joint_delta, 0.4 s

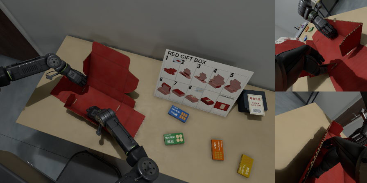R joints 48 25 -81 94 66 -47 -29, 416 46 13, 7 2 -100, 0 100 2, 81, tips 13 -8 102, 18 89 104, 3 90 105, -10 90 102, -23 88 86. L joints 60 50 -77 79 110 -57 -80, 527 214 72, 11 -2 -99, 3 100 -2, 16, tips 13 -23 105, 17 -52 105, 3 -51 105, -11 -52 102, -23 -54 91. Torso joints 750. Base. Camera 286 -288 1027, 34 19 -92, 48 -88 0

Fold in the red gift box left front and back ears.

R499494496488498498498500t499502501i500500500m500497501r500500500l500500499 L500499500497501499498484t500491500i500508500m500508500r500509500l500508500 B500500500
